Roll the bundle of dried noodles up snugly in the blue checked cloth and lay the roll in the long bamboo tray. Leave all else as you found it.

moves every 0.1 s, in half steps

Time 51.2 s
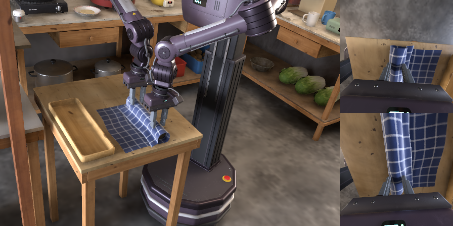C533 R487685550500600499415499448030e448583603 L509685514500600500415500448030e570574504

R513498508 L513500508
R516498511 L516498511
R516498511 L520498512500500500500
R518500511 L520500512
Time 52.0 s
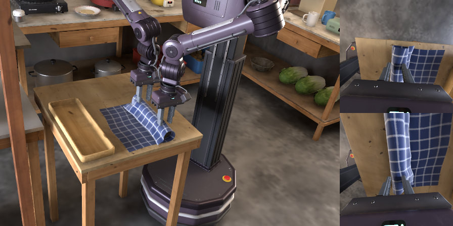C533 R493684554500600499415499448030e449584603 L515684518499600500415499448030e575573502

R520506514 L520506514
R518504513 L520504512
R518504513502500498500 L518504511
R518504513 L518504511
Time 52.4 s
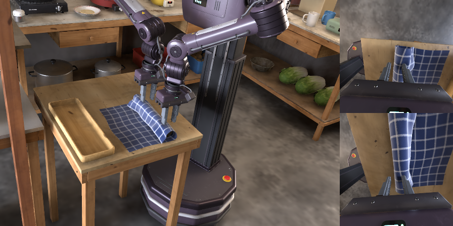C533 R497684556500600500415499448030e449585602 L519684520499600500415499447030e578573502

R520504514 L522504514
R520504514 L522504514
R518504513 L520504512
R512504510 L515504509
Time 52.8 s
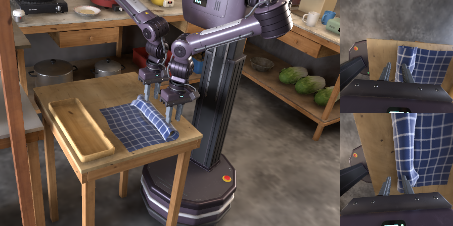C533 R501684558500600500415500448030e450586602 L523684523499600500415499448030e580573501

R509504508 L509504506
R505504505 L506504503
L504502503
hold
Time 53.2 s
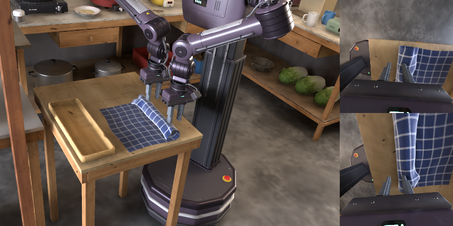C533 R502684559500600500415500447030e450586601 L524684523500600500415500448030e581573501

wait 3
R500502502500500500493 L500502500500500500493
R496502499 L498502500
R494502499 L496502497
R492502497 L494502497
